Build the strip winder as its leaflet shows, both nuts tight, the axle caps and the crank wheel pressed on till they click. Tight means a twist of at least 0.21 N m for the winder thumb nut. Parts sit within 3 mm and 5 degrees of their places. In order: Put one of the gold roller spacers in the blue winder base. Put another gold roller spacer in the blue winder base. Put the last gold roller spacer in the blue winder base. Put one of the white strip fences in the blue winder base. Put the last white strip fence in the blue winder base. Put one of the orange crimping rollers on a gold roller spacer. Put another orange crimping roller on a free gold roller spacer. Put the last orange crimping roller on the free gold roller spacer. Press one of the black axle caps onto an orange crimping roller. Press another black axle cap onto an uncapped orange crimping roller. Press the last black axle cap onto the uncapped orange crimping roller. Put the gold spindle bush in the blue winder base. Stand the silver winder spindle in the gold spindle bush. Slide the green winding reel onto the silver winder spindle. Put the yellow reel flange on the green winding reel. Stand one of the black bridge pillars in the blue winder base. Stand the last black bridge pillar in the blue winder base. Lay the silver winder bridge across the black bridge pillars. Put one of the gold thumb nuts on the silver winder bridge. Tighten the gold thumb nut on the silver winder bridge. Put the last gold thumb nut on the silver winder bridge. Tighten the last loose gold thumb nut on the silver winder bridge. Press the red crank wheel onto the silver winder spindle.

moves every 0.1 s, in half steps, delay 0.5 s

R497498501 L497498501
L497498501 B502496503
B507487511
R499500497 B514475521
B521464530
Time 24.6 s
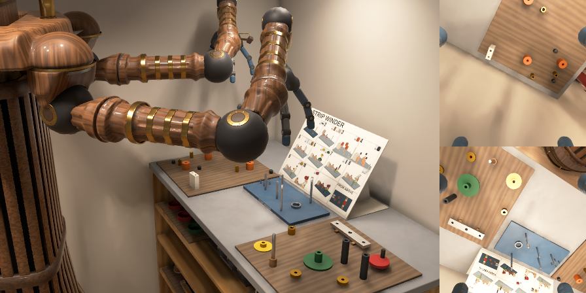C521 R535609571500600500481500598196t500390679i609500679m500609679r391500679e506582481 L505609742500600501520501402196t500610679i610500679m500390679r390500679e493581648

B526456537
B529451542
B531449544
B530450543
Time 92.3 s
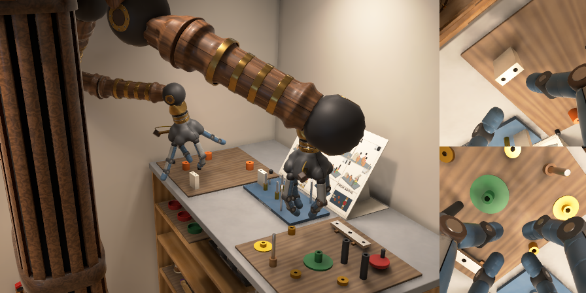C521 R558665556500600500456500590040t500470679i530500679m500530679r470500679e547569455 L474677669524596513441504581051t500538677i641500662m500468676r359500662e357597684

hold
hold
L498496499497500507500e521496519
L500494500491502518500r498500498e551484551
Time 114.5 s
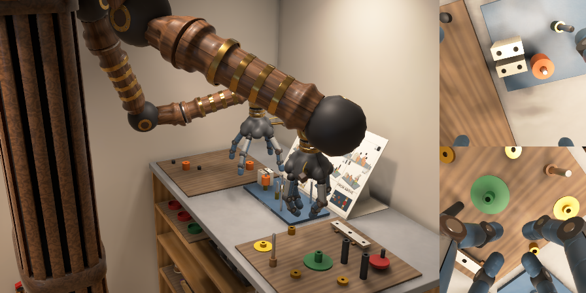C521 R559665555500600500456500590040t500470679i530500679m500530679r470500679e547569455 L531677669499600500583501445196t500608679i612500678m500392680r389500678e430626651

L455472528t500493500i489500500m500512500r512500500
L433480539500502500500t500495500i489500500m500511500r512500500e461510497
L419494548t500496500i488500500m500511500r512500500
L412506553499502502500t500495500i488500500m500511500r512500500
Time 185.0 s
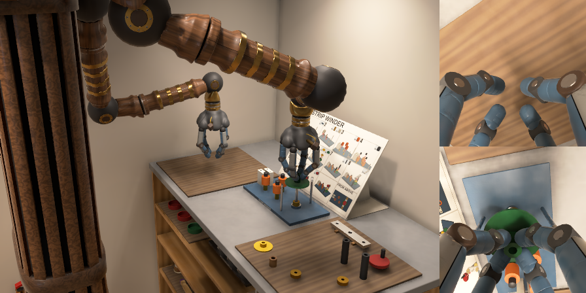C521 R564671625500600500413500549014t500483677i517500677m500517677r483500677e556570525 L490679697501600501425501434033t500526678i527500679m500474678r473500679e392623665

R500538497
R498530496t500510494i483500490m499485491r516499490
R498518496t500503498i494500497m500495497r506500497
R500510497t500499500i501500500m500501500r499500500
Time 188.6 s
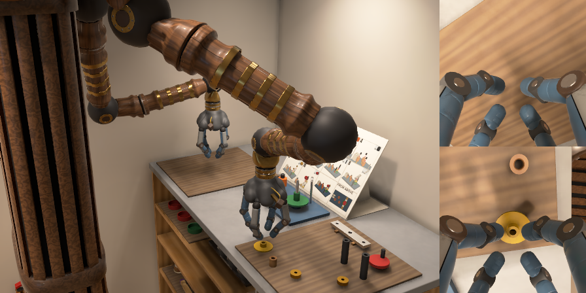C521 R530689565501600501413500549037t500471679i529500679m500528678r472500678e549579470 L490679697501600501425501434033t500526678i527500679m500474678r473500679e392623665

R500514500
R500524500
R501532498
R498530499
R500522497t500502500i498500500m500499500r502500500
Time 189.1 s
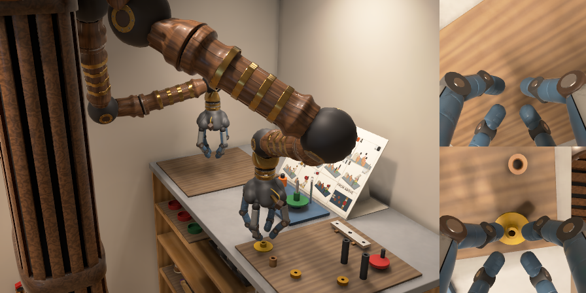C521 R530689565500600500413500549037t500471679i529500679m500528678r472500678e549579470 L490679697501600501425501434033t500526678i527500679m500474678r473500679e392623665

R498514499t500508500i492500500m500493500r507500500
R500508500t500512500i488500500m500490500r511500500
Rt500506500i495500500m500495500r505500500
R500502497t500509495i485500492m500486493r515500493
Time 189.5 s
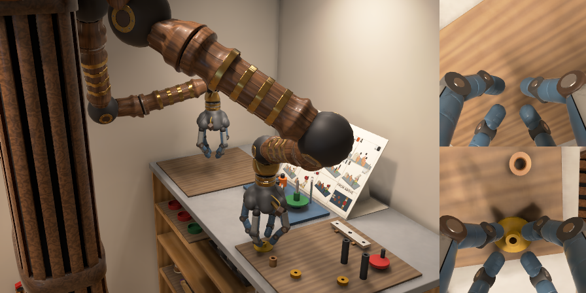C521 R530694565500600500413500549037t500471679i529500679m500528678r472500678e548581471 L490679697501600501425501434033t500526678i527500679m500474678r473500679e392623665

Rt500518488i472500482m500473483r528500482
Rt500520488i471500481m500471482r529500481
Rt500514492i478500487m500479487r522501487
R498496499t500514492
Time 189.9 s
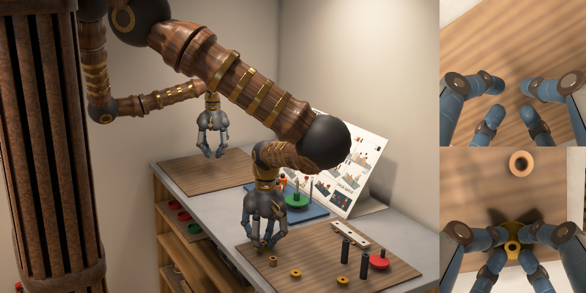C521 R530698565500600500413500549021t500481679i521500679m500521679r479500679e547583472 L490679697501600501425501434033t500526678i527500679m500474678r473500679e392623665

R498486499m500479487r522501486
R500472503
R511454519
R523442539
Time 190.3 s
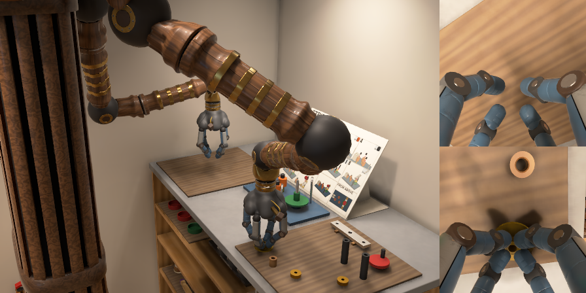C521 R530698565500600500413500549012t500484676i515500676m500516676r484499676e547583472 L490679697501600501425501434033t500526678i527500679m500474678r473500679e392623665

R534442560i480499488m501480488r522501487
R541446576
R545454585
R548460587
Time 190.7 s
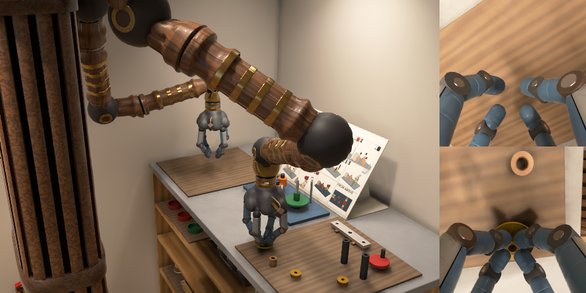C521 R531694566500600500413500549013t500484677i515500676m500516676r483499677e547582472 L490679697501600501425501434033t500526678i527500679m500474678r473500679e392623665

R548460587
R547458586t500513492r520501487
R546460583e515476581
R548462581t500514492i479499487m500479487r522501486
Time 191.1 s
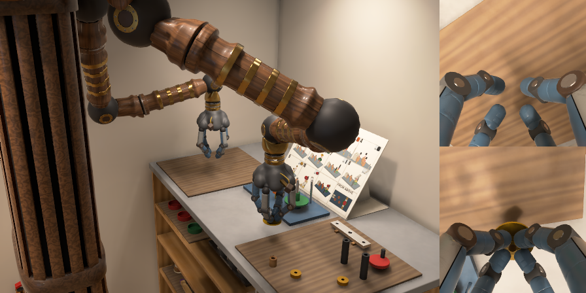C521 R539682580500600500413500549013t500484677i516500677m500516676r484499677e553577481 L490679697501600501425501434033t500526678i527500679m500474678r473500679e392623665

R549464583t500513492i480499488m500481488r520501487
R546470580t500514491i479499486m500479487r522501486
R539480570i479500487
R532492556t500517490i476500484m500476485r525501484
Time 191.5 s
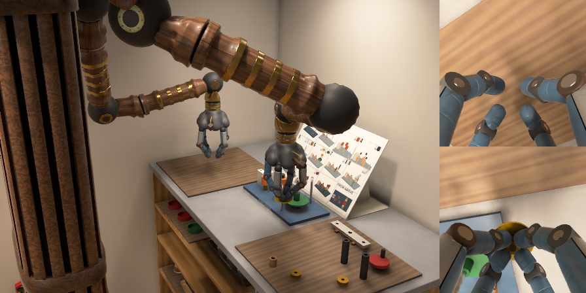C521 R550673600500600500413500549013t500484677i516500677m500516676r484499677e557574498 L490679697501600501425501434033t500526678i527500679m500474678r473500679e392623665

R521506532t500519488i472499481m500473481r528501480e495496542
R508514512t500520487i471499480m500471480r530500479
hold
Rt500517489i474499483m500474483r526500482
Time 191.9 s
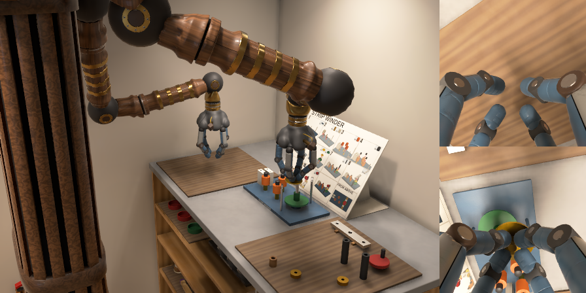C521 R560667618500600499413500549013t500484677i516500676m500516676r484500677e558569515 L490679697501600501425501434033t500526678i527500679m500474678r473500679e392623665

Rt500513493i481499489m501481489r520501488
hold
R500500497t500513492
R500506497497502498500r519500488
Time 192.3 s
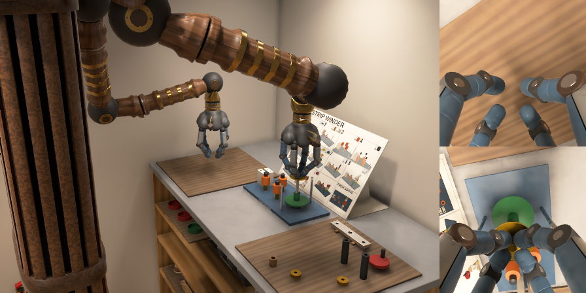C521 R564668625500600500413500549012t500484677i516500676m500516676r484499677e557568524 L490679697501600501425501434033t500526678i527500679m500474678r473500679e392623665

R497510498494502498500m500482489r519500489
R497510498496500499500t500512493i481500489r518500489
R500512497
R498514496
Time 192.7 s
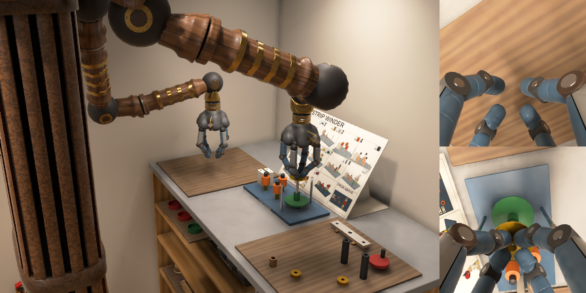C521 R564668625500600500413500549013t500484677i516500677m501516676r484500677e557568524 L490679697501600501425501434033t500526678i527500679m500474678r473500679e392623665

R498514496
R500510497
R498506496i482499489m500483490
R498502496
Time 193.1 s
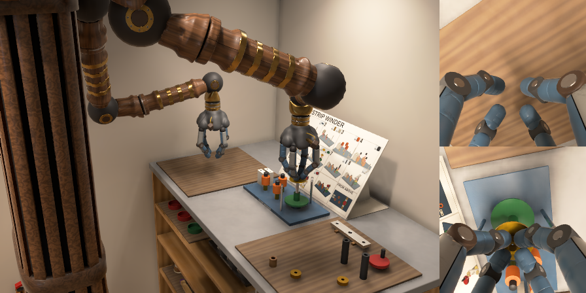C521 R564671625501600497413503549013t500484677i516500677m500516676r484500677e556569527 L490679697501600501425501434033t500526678i527500679m500474678r473500679e392623665

hold
hold
R498506499
R497514500
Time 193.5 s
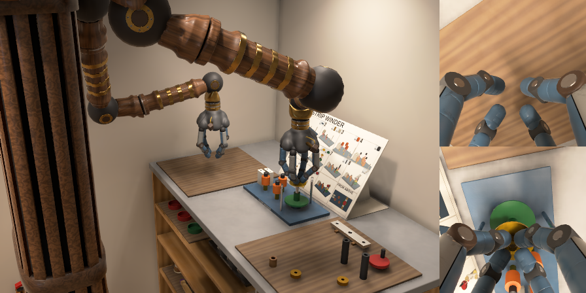C521 R564674625501600497413503549013t500484677i516500677m500516676r484499677e555571527 L490679697501600501425501434033t500526678i527500679m500474678r473500679e392623665

R497522500
R498528499
R500528497
R500522497t500509495i487499493m500487493r513500493
R498514496t500503499i495500498m500495498r505500498
